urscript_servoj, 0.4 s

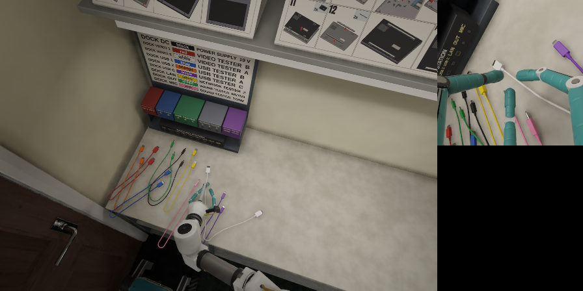R joints 75 52 -124 119 -8 -60 -70, 600 -162 67, 78 8 -61, -61 -7 -79, 20, tips 0 -17 200, 14 8 200, -14 8 200. Torso joints 464. Base. Camera 300 -313 1097, 44 15 -88, 34 -94 1
servoj([1.3073, 0.9078, -2.1709, 2.0801, -0.1407, -1.0442, -1.2295])
rq_move(226)
set_thumb([0.000, -0.017, 0.200])
set_index([0.014, 0.008, 0.200])
set_middle([-0.014, 0.008, 0.200])
set_torso([0.464])
set_base([0.000, 0.000, 0.0000])

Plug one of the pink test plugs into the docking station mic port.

servoj([1.3196, 0.8777, -2.1801, 2.0295, -0.1606, -0.9374, -1.2565])
set_index([0.014, 0.008, 0.199])
